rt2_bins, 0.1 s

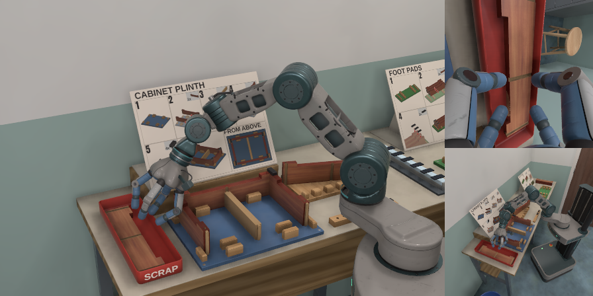R 726 16 77, 42 40 -82, 91 -10 41, 57, tips 0 -38 158, 38 0 157, 0 38 158, -38 0 158. Base. Camera 140 1167 885, 28 -85 -44, -95 -31 -1

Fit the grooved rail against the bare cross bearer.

0 120 121 139 127 128 131 163 128 128 128 128 128 128 128 128 128 128 128 128 128 128 128
